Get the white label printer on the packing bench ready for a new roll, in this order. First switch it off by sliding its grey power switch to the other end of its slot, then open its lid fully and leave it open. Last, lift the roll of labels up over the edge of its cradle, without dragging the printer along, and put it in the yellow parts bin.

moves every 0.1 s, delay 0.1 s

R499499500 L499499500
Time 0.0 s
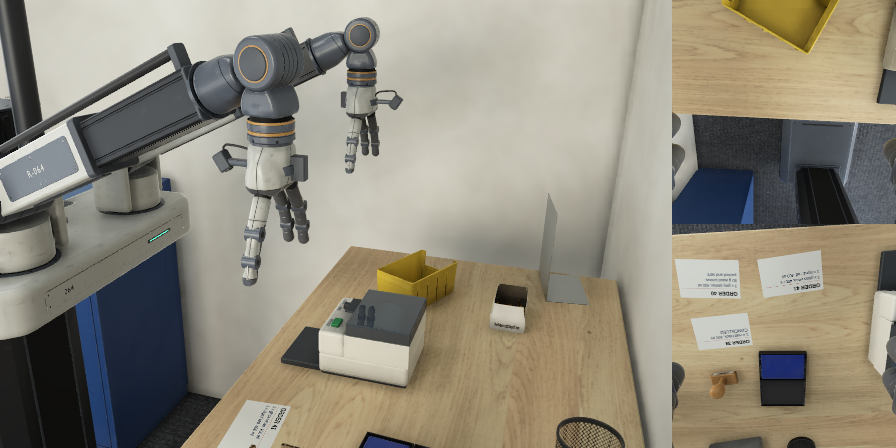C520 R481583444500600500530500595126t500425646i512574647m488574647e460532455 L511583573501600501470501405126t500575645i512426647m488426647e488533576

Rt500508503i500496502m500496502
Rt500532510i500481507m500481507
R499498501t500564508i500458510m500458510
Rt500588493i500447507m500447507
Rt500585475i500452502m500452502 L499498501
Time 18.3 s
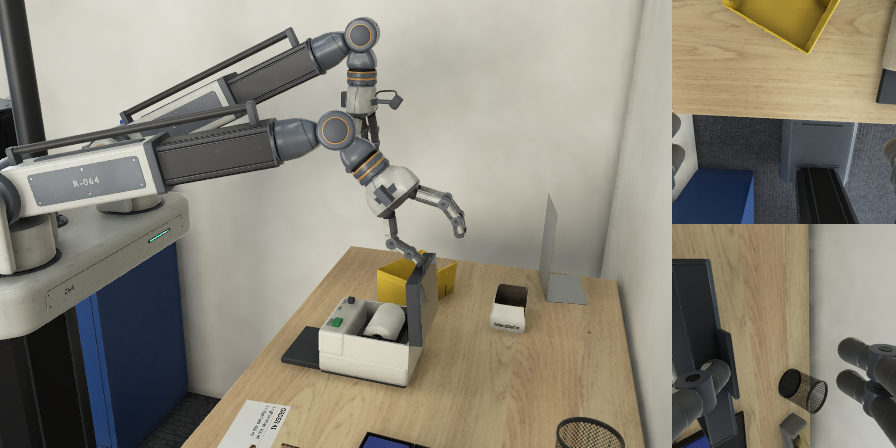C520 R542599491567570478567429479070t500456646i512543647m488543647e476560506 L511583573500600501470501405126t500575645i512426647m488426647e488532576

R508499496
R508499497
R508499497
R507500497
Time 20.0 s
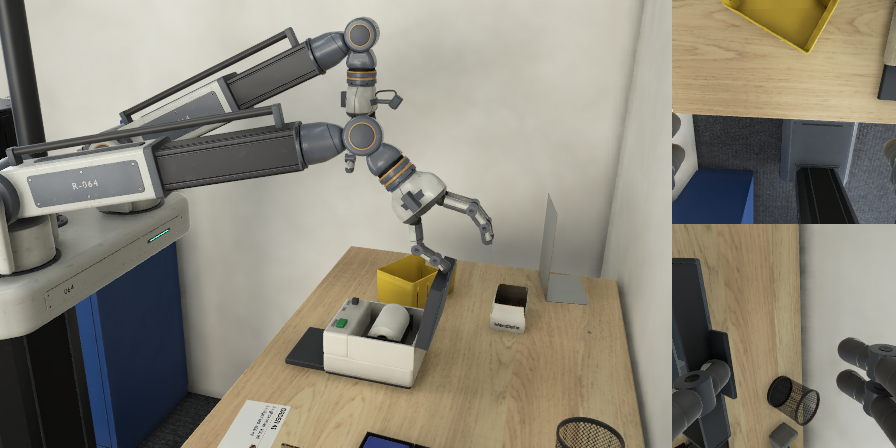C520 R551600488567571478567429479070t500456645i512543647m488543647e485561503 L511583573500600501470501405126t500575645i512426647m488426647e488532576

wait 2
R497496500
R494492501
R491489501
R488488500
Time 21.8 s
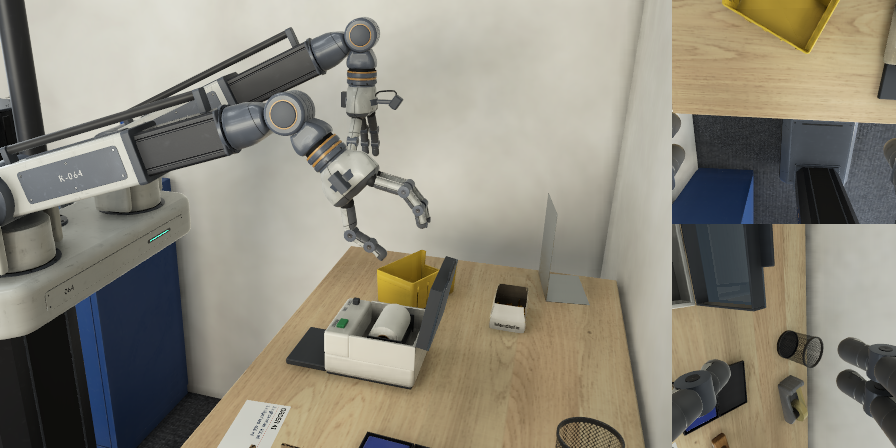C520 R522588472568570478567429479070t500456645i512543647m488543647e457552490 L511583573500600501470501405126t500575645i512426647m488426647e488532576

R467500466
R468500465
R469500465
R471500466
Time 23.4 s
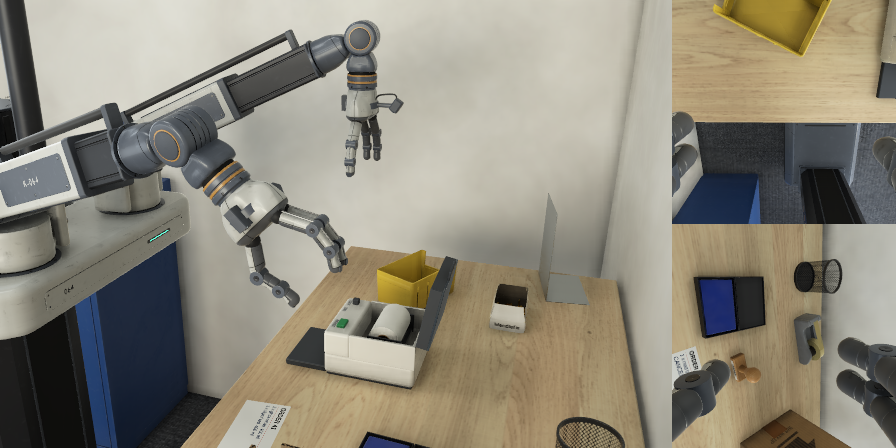C520 R493589436568570478567429479070t500456645i512543647m488543647e431554463 L512585569502600501462502408110t500564646i512437647m488437647e488534573

L500508482501512499500t500493500i500511500m500511500
L501508481500512499500t500494500i500511500m500511500
L501509479500513499500t500494500i500511500m500511500
L501510477500514499500t500494500i500504500m500504500
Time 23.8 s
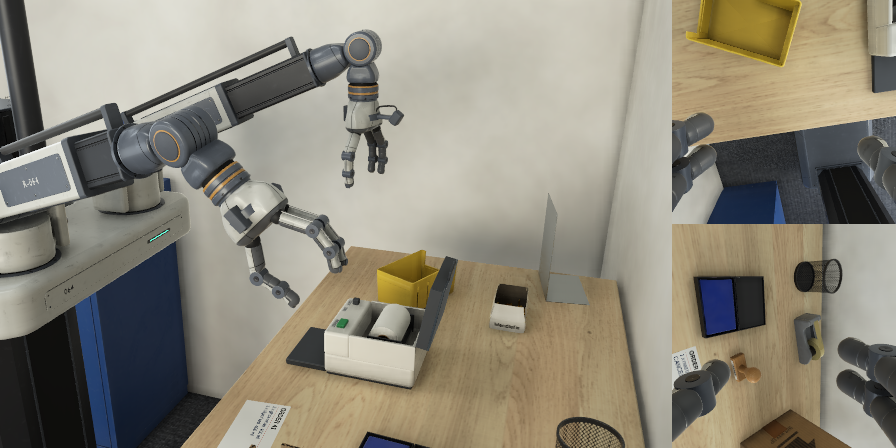C520 R493589436568570478567429479070t500456645i512543647m488543647e431554463 L513589561503600502448503415091t500557646i512449647m488449647e488537567

L502510476500515498500t500493500i500504500m500504500
L502510475501515498500t500492500i500504500m500504500
L502511474501516498500t500500499i500503500m500503500
L501511473500516498500t500490499i500511499m500511499
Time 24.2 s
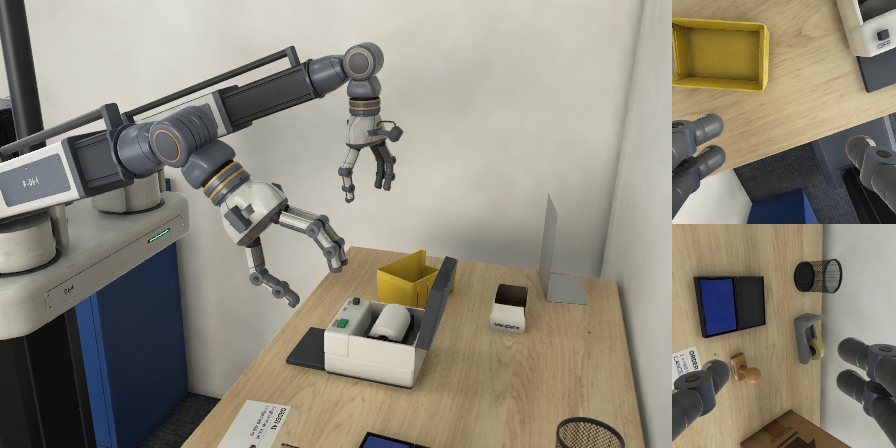C520 R493589436568570478567429479070t500456645i512543647m488543647e431554463 L514594550505600502430505429077t500549646i512454647m488454647e488541558

L501512472500516499500t500497500i500501500m500501500
L501513472500517499500t500497500
L501512472500517498500
L501512472500517498500
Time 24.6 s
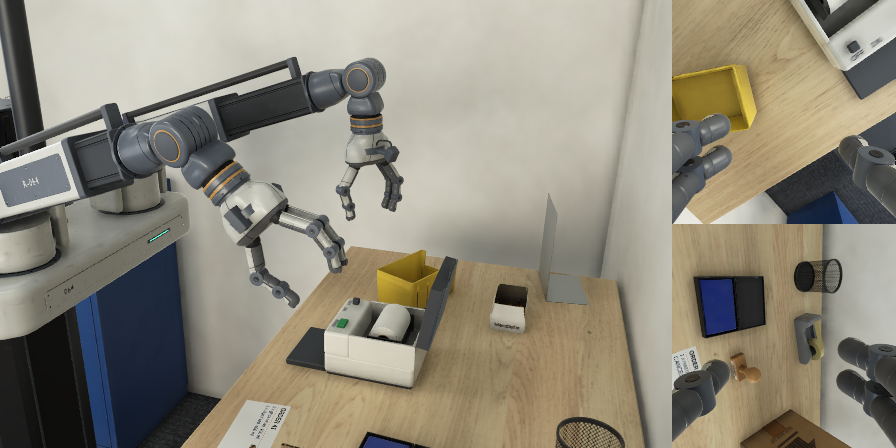C520 R493589436568570478567429479070t500456645i512543647m488543647e431554463 L516600538508600501414507449071t500545646i512457647m488457647e489546548

L501512473501517498500
L501512473501517498500
L501512474500517498500
L502512474500516498500
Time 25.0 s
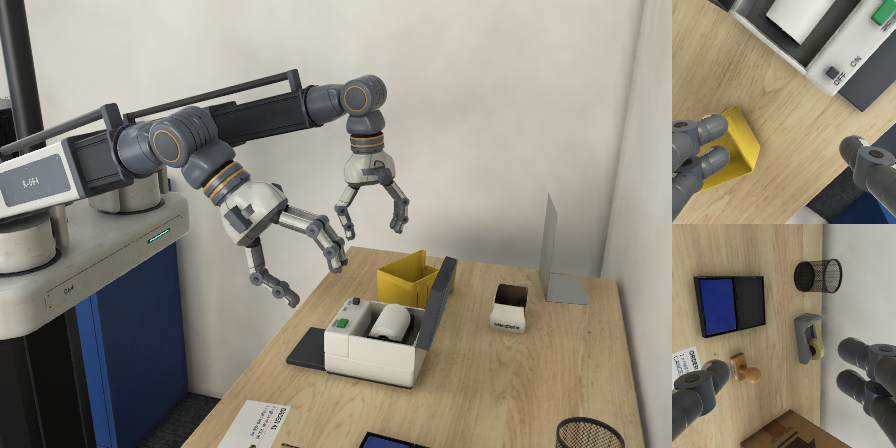C520 R493589436568570478567429479070t500456645i512543647m488543647e431554463 L517607524511599500404511476072t500545646i512456647m488456647e489552536

L502512475500516499500
L502512475500516499500
L502510476500515498500
L501509477500514498500
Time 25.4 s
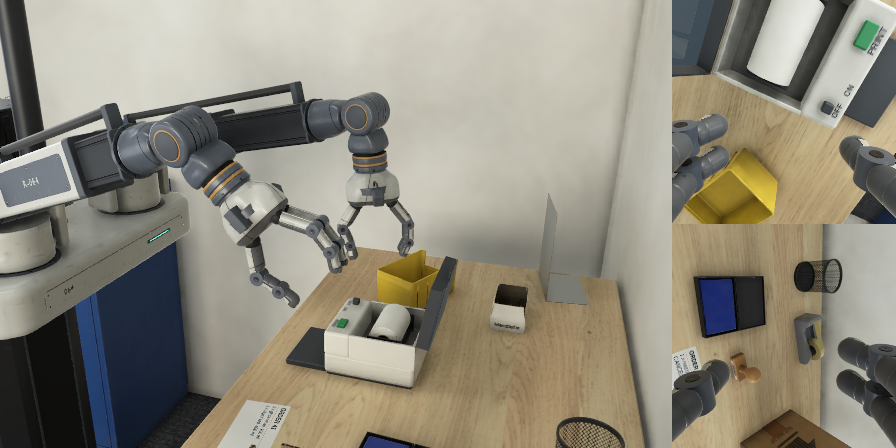C520 R493589436568570478567429479070t500456645i512543647m488543647e431554463 L519612513513599498401512499072t500545646i512456647m488456647e490557527

L501509479500513499500
L501508480500513499500
L502507482500512499500
L501507484500511499500
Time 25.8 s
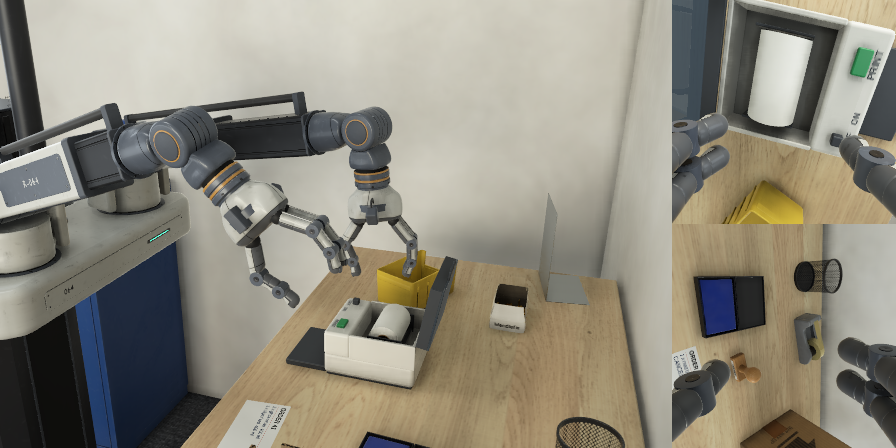C520 R493589436568570478567429479070t500456645i512543647m488543647e431554463 L520616504513599496403514519072t500545646i512456647m488456647e491560520

L501506485500509499500
L500504488500508499500
L500502493500505499500
hold
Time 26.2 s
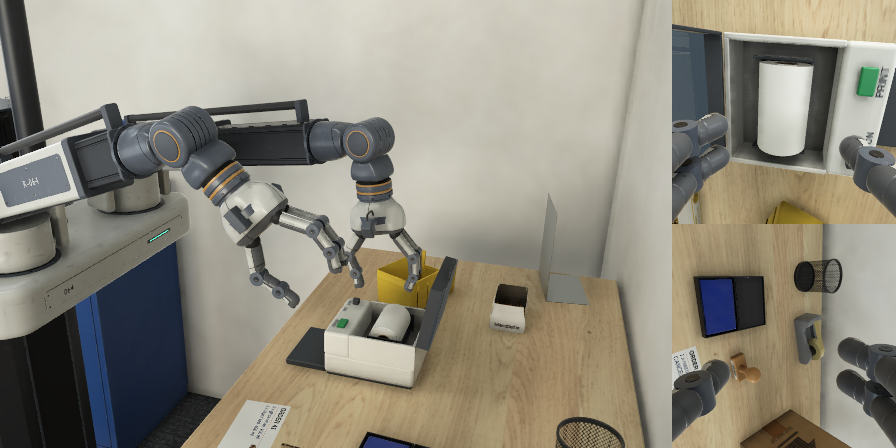C520 R493589436568570478567429479070t500456645i512543647m488543647e431554463 L521619498514599495406515529072t500545646i512456647m488456647e492562516

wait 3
L499498501
L498497502
hold
hold
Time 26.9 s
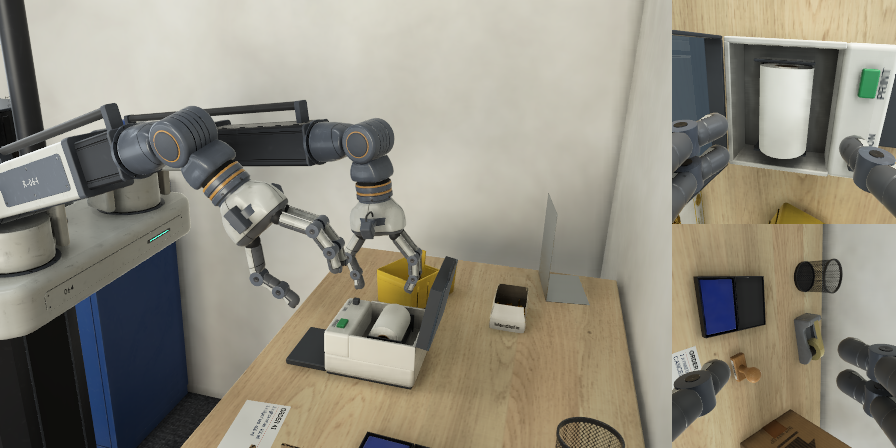C520 R493589436568570478567429479070t500456645i512543647m488543647e431554463 L520619498514599495406515530072t500545646i512456647m488456647e491562516

hold
L500499501501504500500t500509500i500491500m500491500
L500501501501508500500t500513500i500487500m500487500
L500502501501510500500
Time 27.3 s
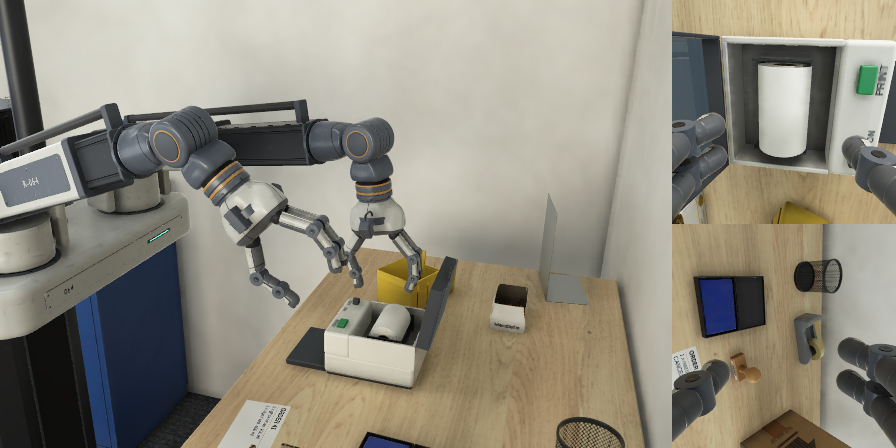C520 R493589436568570478567429479070t500456645i512543647m488543647e431554463 L521619498514599495407515534081t500550646i512452647m488452647e492562516

L500502500501511501500
L500502500501512501500
L500502501501513500500
L500501501501514500500
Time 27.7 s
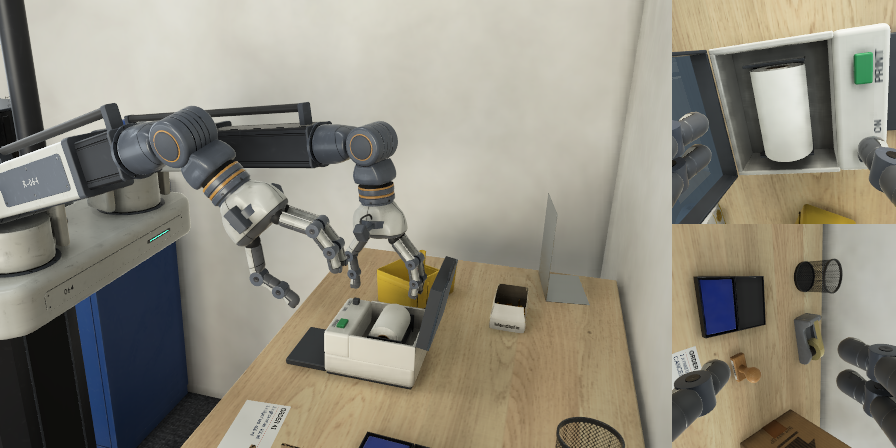C520 R493589436568570478567429479070t500456645i512543647m488543647e431554463 L521620498512599495414513550097t500558646i512444647m488444647e493563516

L500501500501515501500
L501502500501516501500
L501502500501517501500
L500502501502518501500
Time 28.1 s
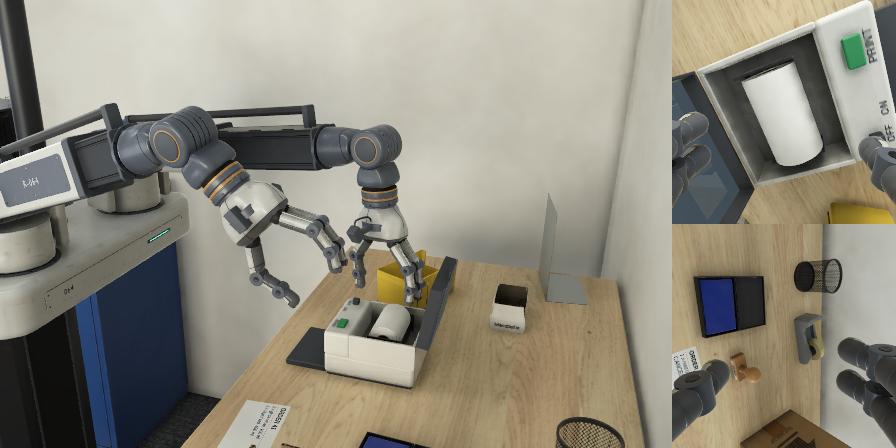C520 R493589436568570478567429479070t500456645i512543647m488543647e431554463 L521622498509599494430511571097t500558646i512443647m488443647e495564516

L500503501502518500500
L500503501501518500500
L500502500501518501500
L501502500502518501500
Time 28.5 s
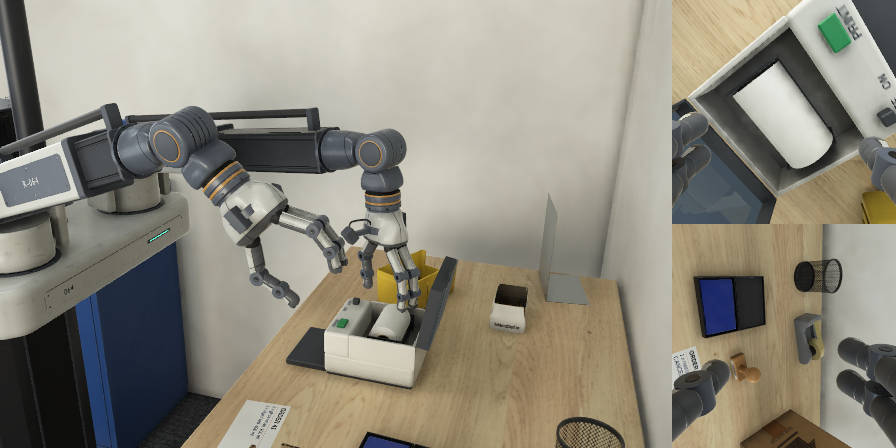C520 R493589436568570478567429479070t500456645i512543647m488543647e431554463 L521624498507600494449509586097t500558646i512443647m488443647e496566516

L501503500502518501500
L500503501501518501500
L500502501501518501500
L500502501502517500500
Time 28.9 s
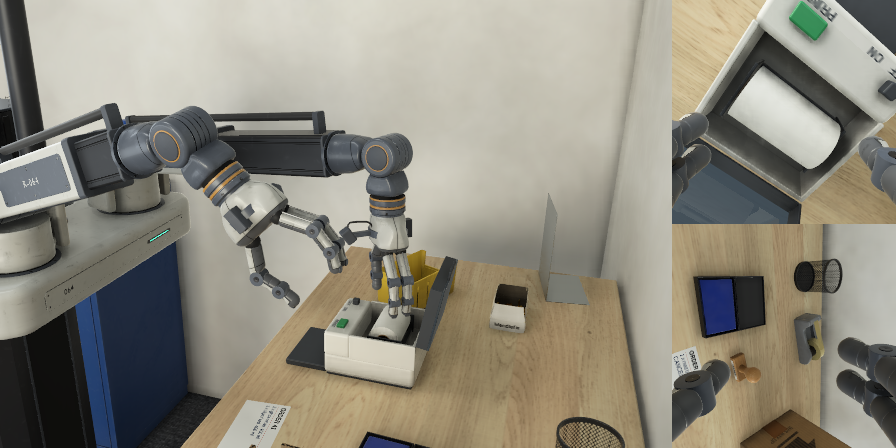C520 R493589436568570478567429479070t500456645i512543647m488543647e431554463 L522625498503600495478506597097t500558646i512443647m488443647e499567515

L500503500502517500500
L500503500501516501500
L500502500501516501500
L500501500501515500500
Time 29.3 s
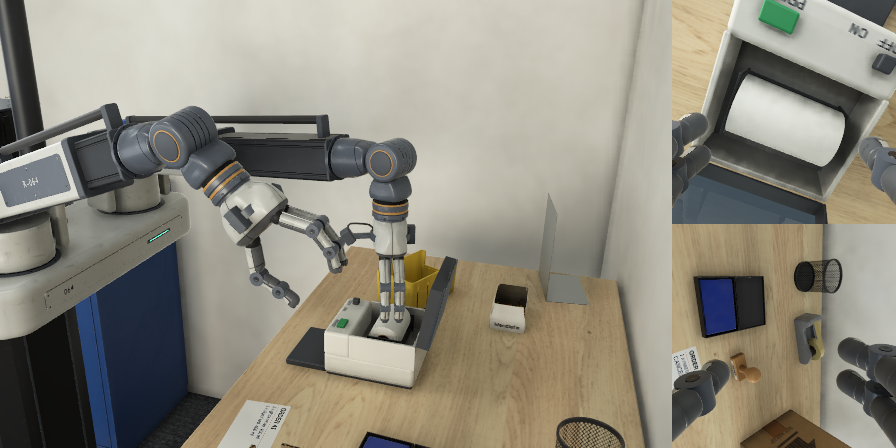C520 R493589436568570478567429479070t500456645i512543647m488543647e431554463 L522627498501600496499504600097t500558646i512443647m488443647e501568514

L500501500501514500500
L500501500501513501500
L500501500501511501500
L500501500501510500500
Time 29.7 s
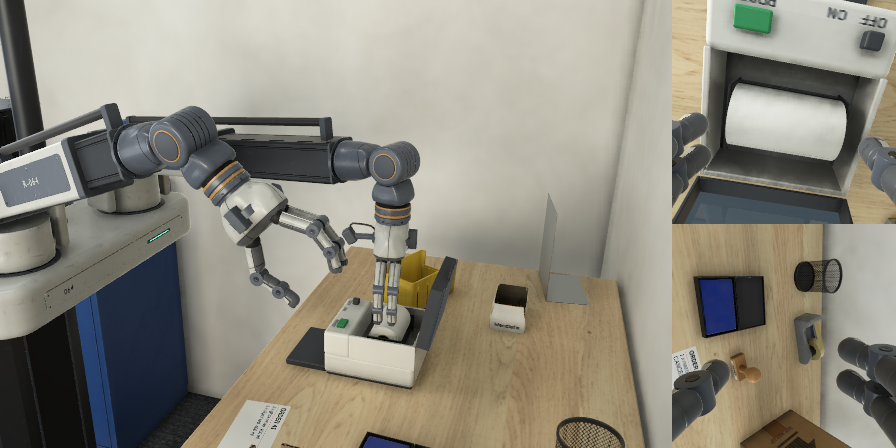C520 R493589436568570478567429479070t500456645i512543647m488543647e431554463 L522628497499600498520502598097t500558646i512443647m488443647e502569513

L500501501501509500500
hold
hold
L499499501500500500500
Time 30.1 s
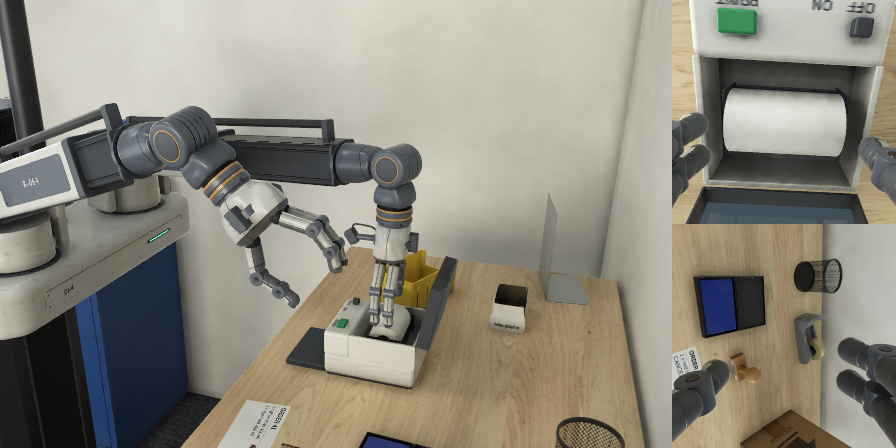C520 R493589436568570478567429479070t500456645i512543647m488543647e431554463 L523629498499600499530501595097t500558646i512443647m488443647e503570512

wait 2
L499501500
L500504501
L500506501
L500507501
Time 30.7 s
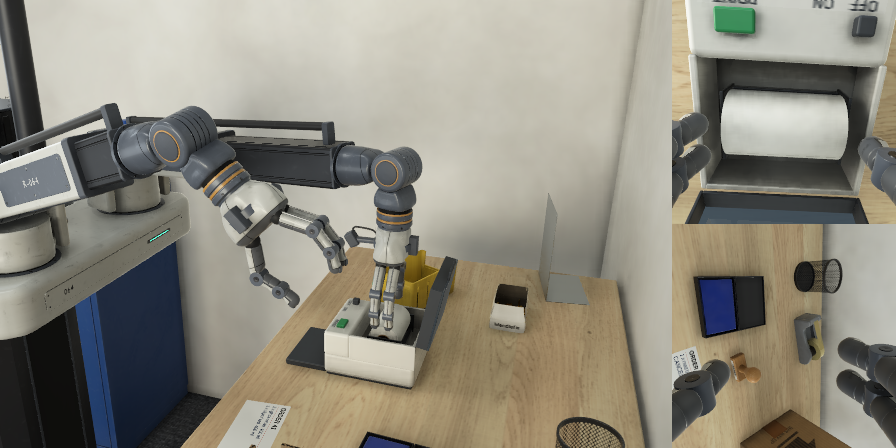C520 R493589436568570478567429479070t500456645i512543647m488543647e431554463 L523631498499600499530501595097t500558646i512443647m488443647e503571512

L499507500
L499506501
L499505501
L499504501
